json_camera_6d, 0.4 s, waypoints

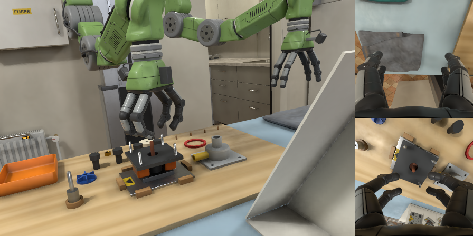R -44 30 550, 9 96 25, 63 -25 74, 53, tips 18 -35 134, 18 34 134, -18 34 134, -18 -34 134. L 375 -119 833, 9 96 25, -91 18 -38, 126, tips 18 74 147, 18 -74 147, -18 -74 147, -18 74 147. Base. Camera 280, -9 -96 -25
{"right": {"position": [-0.044, 0.030, 0.550], "rotation": [-0.773, -0.092, 0.628, 0.628, -0.252, 0.737], "gripper": 0.053, "thumb": [0.018, -0.035, 0.134], "index": [0.018, 0.034, 0.134], "middle": [-0.018, 0.034, 0.134], "ring": [-0.018, -0.034, 0.134]}, "left": {"position": [0.375, -0.119, 0.833], "rotation": [0.408, 0.194, -0.892, -0.908, 0.181, -0.376], "gripper": 0.126, "thumb": [0.018, 0.074, 0.147], "index": [0.018, -0.074, 0.147], "middle": [-0.018, -0.074, 0.147], "ring": [-0.018, 0.074, 0.147]}, "base": [0.000, 0.000, 0.000]}

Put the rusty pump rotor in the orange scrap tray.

{"right": {"position": [-0.042, 0.050, 0.555], "rotation": [-0.773, -0.091, 0.628, 0.628, -0.252, 0.737], "gripper": 0.027, "thumb": [0.019, -0.020, 0.130], "index": [0.018, 0.021, 0.131], "middle": [-0.018, 0.021, 0.131], "ring": [-0.018, -0.021, 0.131]}, "left": {"position": [0.376, -0.119, 0.833], "rotation": [0.408, 0.195, -0.892, -0.908, 0.182, -0.376], "gripper": 0.126, "thumb": [0.018, 0.074, 0.147], "index": [0.018, -0.074, 0.147], "middle": [-0.018, -0.074, 0.147], "ring": [-0.018, 0.074, 0.147]}, "base": [0.000, 0.000, 0.000]}
